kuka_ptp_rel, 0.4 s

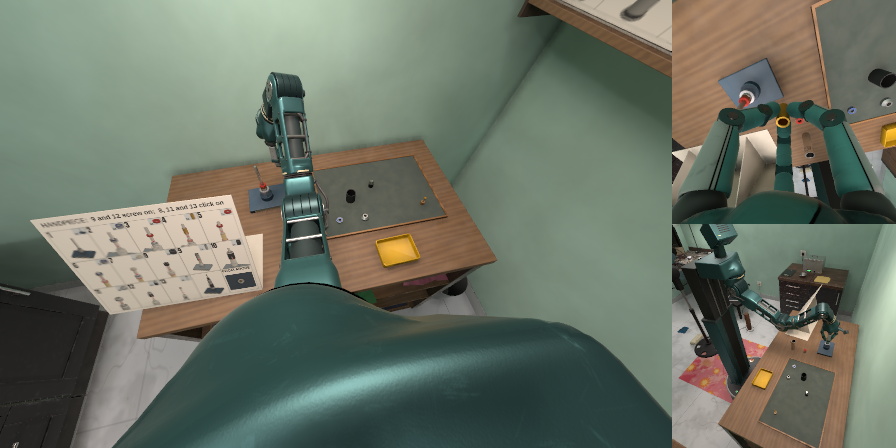R joints 11 55 76 26 -98 150, 656 -63 999, 1 0 -100, -86 -51 -1, 11, tips 0 -14 152, 11 6 152, -12 7 153. Torso joints 614. Base. Camera 98 -25 1493, 48 -19 -86, -36 -93 0

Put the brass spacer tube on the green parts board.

PTP_REL {A1 8.20, A2 -3.49, A3 -5.89, A4 3.76, A5 5.24, A6 -9.81}
GRIP(0.0)
SET_middle({middle_x 0.0, middle_y -1.0, middle_z 0.0})
